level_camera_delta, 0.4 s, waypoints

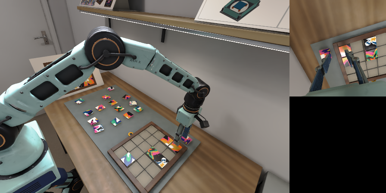R 210 528 440, 0 100 0, -74 -1 -67, 58. Base. Camera 598, 3 56 83, 100 -6 0

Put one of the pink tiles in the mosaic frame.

R543514536501505500500
